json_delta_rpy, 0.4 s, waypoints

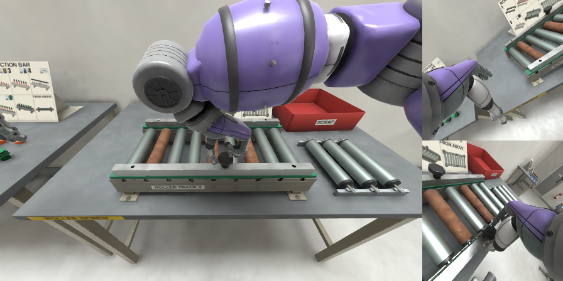R 446 -36 953, -1 -1 -100, 37 -93 1, 28, tips 15 17 124, 15 76 126, 7 44 74, -10 40 66. L 366 386 1031, 0 0 -100, -100 0 0, 96, tips 15 12 123, 21 -106 124, 4 -106 125, -13 -107 122. Base. Head 0 39. Camera 204 0 1199, 78 0 -63, 0 -100 0

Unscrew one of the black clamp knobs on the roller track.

{"right": {"position": {"x": 0.2, "y": 0.9, "z": 0.2}, "rotation": {"roll": 0.2, "pitch": -0.5, "yaw": -28.7}, "thumb": {"thumb_x": 0.0, "thumb_y": -0.2, "thumb_z": 0.0}, "index": {"index_x": 0.0, "index_y": -0.5, "index_z": 0.0}, "middle": {"middle_x": 0.0, "middle_y": 0.1, "middle_z": -0.2}, "ring": {"ring_x": -0.1, "ring_y": 0.2, "ring_z": -0.3}}, "left": {"position": {"x": -0.1, "y": 0.1, "z": 0.0}}, "base": {"forward": 0.0, "left": 0.2, "turn_left": 0.0}}
